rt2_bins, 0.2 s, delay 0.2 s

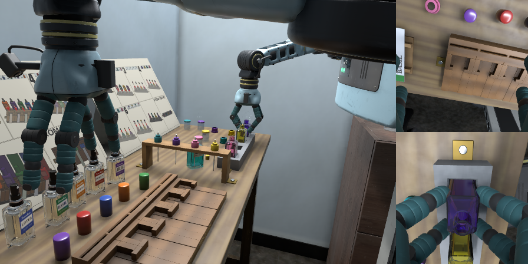R 302 -361 57, 0 0 -100, -99 17 0, 22, tips 19 -18 130, 19 20 130, -19 16 130, -19 -16 130. L 538 284 165, 0 0 -100, 0 -100 0, 112, tips 19 66 131, 19 -66 131, -19 -66 131, -19 66 131. Base. Camera 349 612 301, 11 -96 -27, -99 -13 4

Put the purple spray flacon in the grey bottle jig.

0 128 128 128 128 128 128 174 128 123 128 128 133 128 128 134 128 128 122 128 128 128 128 128 128 128 0 128 128 128 128 128 128 128 128 128 128 128 128 128 128 128
